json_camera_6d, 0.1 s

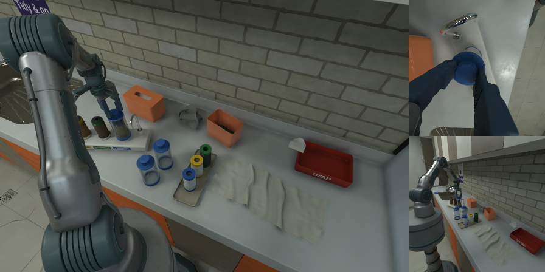R -424 -96 979, -1 65 76, -63 59 -51, 40. Base. Camera 901, 1 -65 -76
{"arm": {"position": [-0.424, -0.096, 0.979], "rotation": [0.780, 0.483, -0.398, -0.625, 0.587, -0.514], "gripper": 0.040}, "base": [0.000, 0.000, 0.000]}

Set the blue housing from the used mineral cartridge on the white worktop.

{"arm": {"position": [-0.421, -0.096, 0.977], "rotation": [0.870, 0.381, -0.313, -0.493, 0.658, -0.569], "gripper": 0.031}, "base": [0.000, 0.000, 0.000]}
